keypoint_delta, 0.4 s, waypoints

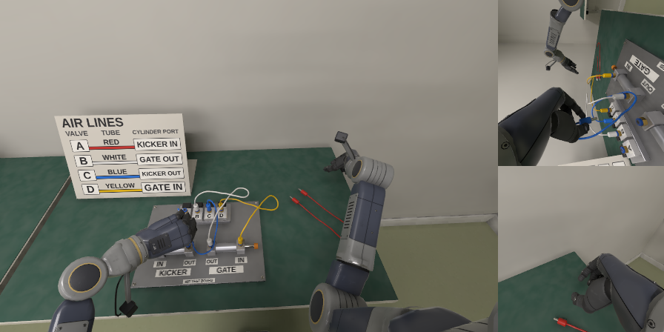R 272 544 503, -39 82 42, 73 0 68, 14, tips 15 26 124, 15 67 126, 6 44 74, -10 40 66, -21 39 59. L -162 528 283, 5 60 80, -98 20 -9, 2, tips 15 -34 124, 16 -58 126, 7 -44 68, -10 -41 60, -21 -40 54. Base. Camera 695, 0 74 68, 100 0 0

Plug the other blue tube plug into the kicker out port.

R500500500497500497503500503t500500500i500500500m500499499l499500500 L479553478507484510499491505t500494498i501506498m500500500r500500500l500500500 B500500500
